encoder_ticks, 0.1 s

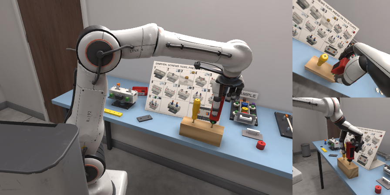R joints 69 6 95 12 68 -76, 356 -480 993, -2 3 -100, 92 -39 -3, 63, tips 21 24 176, 34 109 178, 9 109 178, -14 57 94, -30 56 85. Torso joints 357. Base. Camera -353 -218 1391, 89 6 -46, 8 -100 2
2839,2112,3130,2185,2817,1181,63,21,24,176,34,109,178,9,109,178,-14,57,94,-30,56,85,357,0,0,2048

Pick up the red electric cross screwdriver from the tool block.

2840,2113,3129,2185,2820,1179,64,21,24,176,34,109,178,9,109,178,-14,57,94,-30,56,85,357,0,0,2048
